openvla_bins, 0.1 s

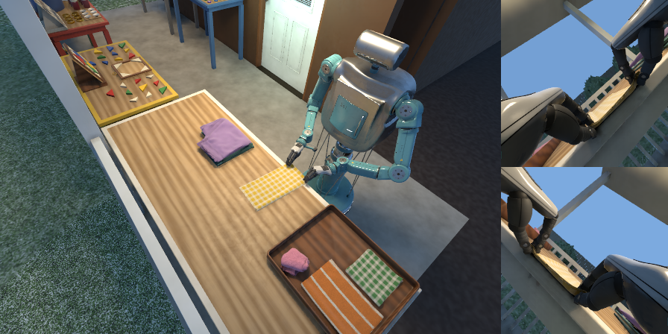R 228 -18 1524, -46 87 16, -40 -4 -92, 0, tips 14 38 125, 19 51 126, 4 48 126. L 311 71 1455, -69 63 35, 62 27 74, 0, tips 15 -35 125, 21 -49 125, 4 -46 125. Base. Camera 1970, 4 -64 -77

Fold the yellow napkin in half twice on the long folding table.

128 128 128 128 128 128 0 128 128 128 128 128 128 128 128 128 128 127 127 128 128 128 0 128 128 128 128 128 128 128 128 128 128 128 128
